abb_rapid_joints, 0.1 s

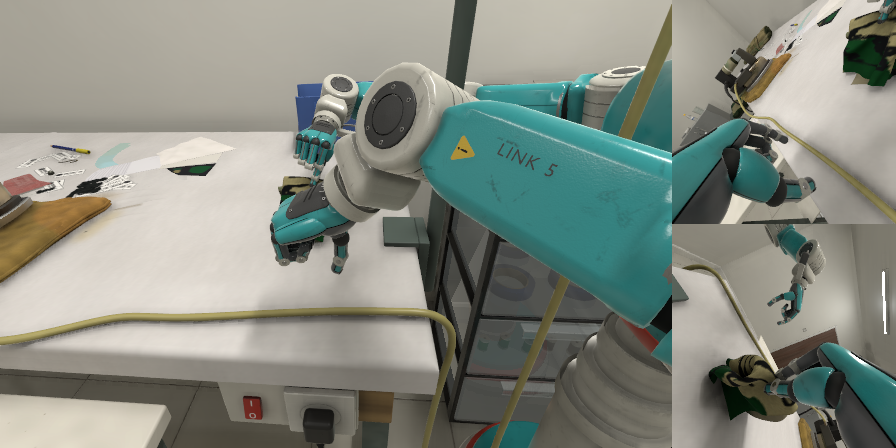R joints 89 38 -65 58 134 -67 -83, 476 -94 850, 25 48 -84, 0 87 50, 0, tips 10 24 84, 11 33 83, 4 29 43, -6 28 38, -14 27 35. L joints 114 48 -93 101 75 -61 51, 450 105 863, 5 -15 -99, -98 18 -8, 27, tips 10 -6 82, 10 -56 83, 4 -29 49, -6 -27 44, -14 -25 39. Torso joints 184. Camera 398 357 1058, 9 -85 -52, -100 -9 -3
T_ROB_R: MoveAbsJ [88.8,37.7,-65.1,57.9,134.0,-67.3,-82.7], vmax, fine, tool0;
T_ROB_R: g_MoveTo 0.0;
T_ROB_R: Set_thumb [9.6,24.5,83.7];
T_ROB_R: Set_index [11.0,33.3,82.7];
T_ROB_R: Set_middle [4.4,28.9,43.0];
T_ROB_R: Set_ring [-6.3,28.3,37.9];
T_ROB_R: Set_little [-14.2,26.9,34.9];
T_ROB_L: MoveAbsJ [114.4,47.9,-92.9,101.0,75.0,-60.9,51.1], vmax, fine, tool0;
T_ROB_L: g_MoveTo 26.9;
T_ROB_L: Set_thumb [10.0,-5.6,82.1];
T_ROB_L: Set_index [10.0,-56.1,83.0];
T_ROB_L: Set_middle [4.0,-28.8,49.0];
T_ROB_L: Set_ring [-6.2,-26.9,43.7];
T_ROB_L: Set_little [-14.5,-25.3,38.9];
Set_torso [183.5];

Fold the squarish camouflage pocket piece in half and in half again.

T_ROB_R: MoveAbsJ [86.9,38.2,-64.1,54.7,134.4,-69.8,-86.6], vmax, fine, tool0;
T_ROB_R: Set_thumb [10.9,40.2,78.8];
T_ROB_R: Set_index [13.5,20.7,77.8];
T_ROB_R: Set_middle [4.3,28.9,42.9];
T_ROB_R: Set_ring [-6.4,27.6,38.4];
T_ROB_R: Set_little [-14.0,26.9,35.0];
T_ROB_L: Set_thumb [10.1,-5.9,82.0];
T_ROB_L: Set_index [10.0,-56.2,83.0];
T_ROB_L: Set_middle [3.9,-29.1,49.1];
T_ROB_L: Set_ring [-6.2,-26.9,43.8];
T_ROB_L: Set_little [-14.4,-25.3,38.9];
